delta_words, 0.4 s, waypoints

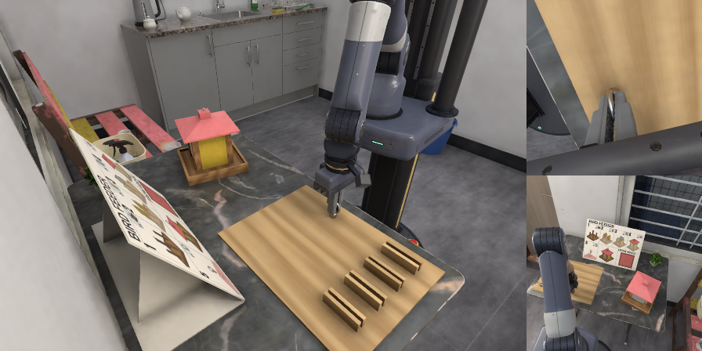R 157 508 588, 0 100 0, -78 0 -62, 5. Base. Camera 545, -2 57 82, 100 4 0

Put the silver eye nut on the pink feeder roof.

R left 1 up 34 away 1 close 5 B500500500
